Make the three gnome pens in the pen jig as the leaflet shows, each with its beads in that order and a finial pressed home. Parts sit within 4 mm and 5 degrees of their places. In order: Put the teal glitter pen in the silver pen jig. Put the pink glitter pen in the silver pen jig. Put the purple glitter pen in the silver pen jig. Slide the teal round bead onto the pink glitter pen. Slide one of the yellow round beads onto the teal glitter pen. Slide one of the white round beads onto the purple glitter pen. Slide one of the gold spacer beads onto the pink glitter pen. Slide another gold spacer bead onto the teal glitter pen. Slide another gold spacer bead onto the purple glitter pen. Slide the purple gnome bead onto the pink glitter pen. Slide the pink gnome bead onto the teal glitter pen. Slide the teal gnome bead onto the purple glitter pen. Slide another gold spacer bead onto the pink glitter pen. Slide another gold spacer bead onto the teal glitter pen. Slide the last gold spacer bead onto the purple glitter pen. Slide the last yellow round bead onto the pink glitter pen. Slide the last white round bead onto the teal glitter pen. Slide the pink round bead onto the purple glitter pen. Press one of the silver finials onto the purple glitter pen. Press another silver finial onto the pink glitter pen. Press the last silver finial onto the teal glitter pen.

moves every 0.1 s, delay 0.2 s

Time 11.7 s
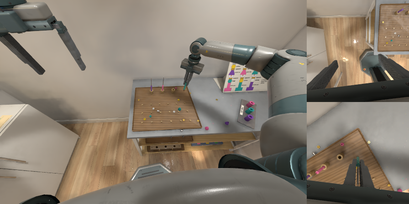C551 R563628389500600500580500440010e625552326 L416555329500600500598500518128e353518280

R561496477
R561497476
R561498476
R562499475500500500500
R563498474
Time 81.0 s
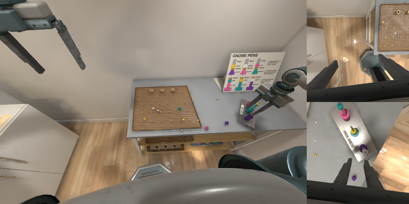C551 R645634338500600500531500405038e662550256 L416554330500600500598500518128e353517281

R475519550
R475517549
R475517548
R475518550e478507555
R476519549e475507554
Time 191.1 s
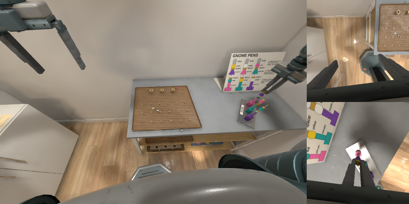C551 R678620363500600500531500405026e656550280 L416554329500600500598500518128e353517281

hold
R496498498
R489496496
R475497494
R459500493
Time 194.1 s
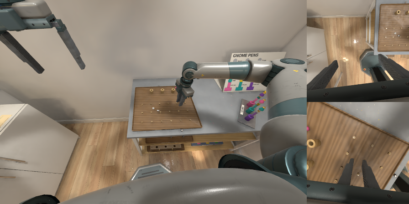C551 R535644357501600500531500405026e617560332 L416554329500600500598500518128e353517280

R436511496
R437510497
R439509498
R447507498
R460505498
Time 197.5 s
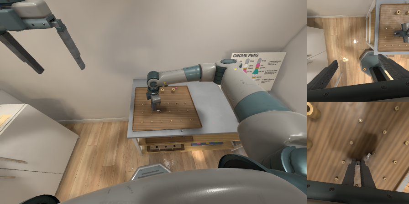C551 R498654356500600500531500405015e581568347 L416554329500600500598500518128e353517280

hold
R501498499
hold
hold
R509497499
R520494498
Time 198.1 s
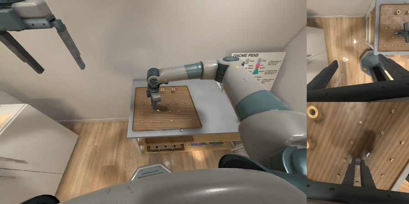C551 R498651356500600500531500405015e581567347 L416554329500600500598500518128e353517280

R537489498
R551486498
R561485498
R566485497
R567485496e559486471
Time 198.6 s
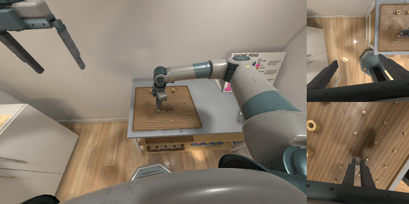C551 R512647356500600500531500405015e598564342 L416554329500600500598500518128e354517280

R566484496e557484468
R565484496e554486465
R565484496e552486462
R565484495
R565484494
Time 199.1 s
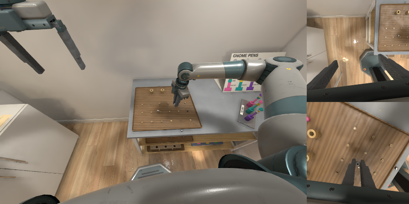C551 R542640354500600500531500405015e624558326 L416554329500600500598500518128e353517280

R565484494
R564484495
R563484495
R563483496
R564483497
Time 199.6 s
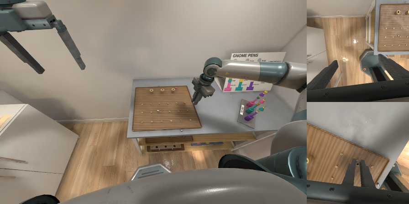C551 R571633352500600500531500405015e644553305 L416554329500600500598500518128e353517280

R564483497
R565483497
R565483496
R565483495
R564483494
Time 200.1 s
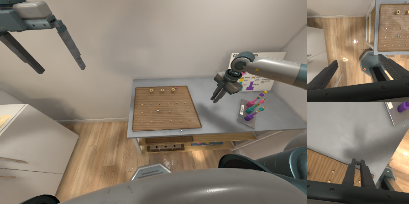C551 R604625351500600500531500405015e655551284 L416554329500600500598500518128e353517281

R564484495
R564483497
R565484497
R564483497
R564484496
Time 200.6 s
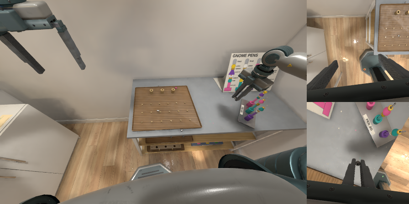C551 R630619350499600500531500405015e660550269 L416554329500600500598500518128e353517281

R563484496
R562484496e501502495
R558486498
R543494499
R526502499
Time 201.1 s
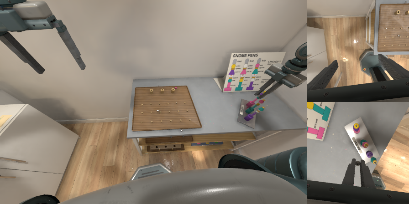C551 R659612349499600500531500405015e661549264 L416554329500600500598500518128e353517281

R511505499
hold
R500499499
hold
hold
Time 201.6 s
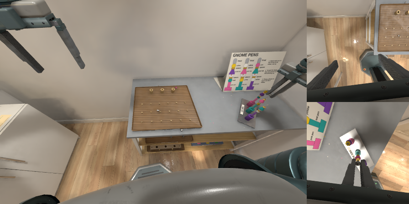C551 R669612348500600500531500405015e661549264 L416553329500600500598500518128e353517281

hold
hold
R498498499
R497498499
hold
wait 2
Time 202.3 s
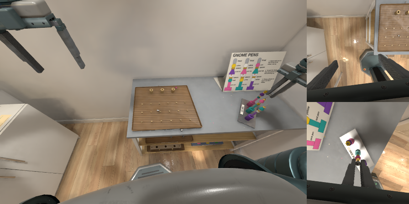C551 R668612349500600500531500405015e661549264 L416553329500600500598500518128e353517281

R499500498
R500501498
R500503498
R500504498
R499506498
R499507499
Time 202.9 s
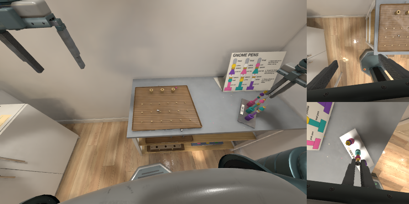C551 R669613348500600500531500405015e661549264 L416553329500600500598500518128e353517281

R499509499
R499511499
R499510499
R499508499
hold
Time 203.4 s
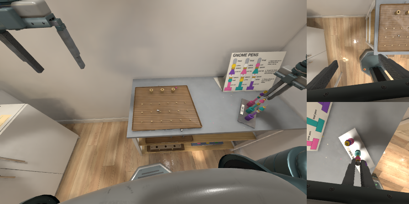C551 R669618348500600500531499405015e661549264 L416553329500600500598500518128e353517281

hold
hold
hold
R499499499500500500523
hold
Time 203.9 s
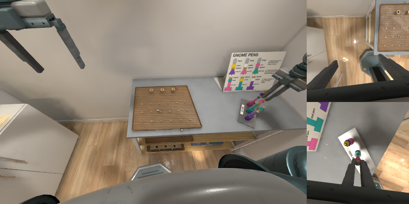C551 R668619348500600500531500405015e661549264 L416553329500600500598500518128e353517281

hold
hold
R498498498
R491496497
R481495495501499500500
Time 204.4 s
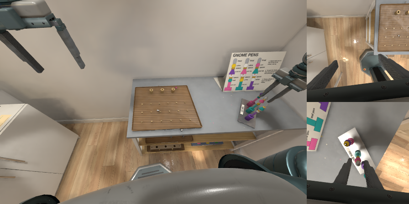C551 R668619348500600499531499405038e661549264 L416553329500600500598500518128e353517281

R464496496500497500500
R449498500500494500500
R441504512500489500500
R441510524500485501500
R442515531500483501500
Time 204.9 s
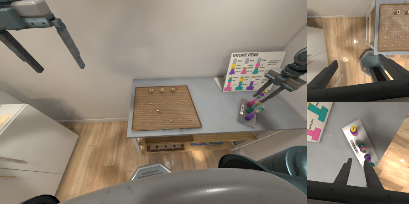C551 R652619349501600500538500407038e660549264 L416553329500600500598500518128e353517281

R443516532500482501488
R443516531500482500500
R443515531500482500500
R442515532500482500500e479507550
R442515533501482501500e476506550
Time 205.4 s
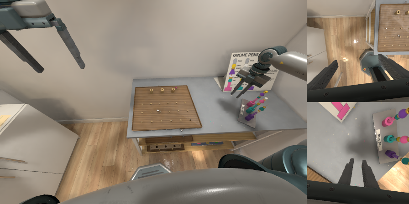C551 R626627363501600499562499421026e655553284 L416553329500600500598500518128e353516281

R442516532501482500500
R441517531501482500500
R442517531500482500500
R444515531500482500500
R444514532501482500500
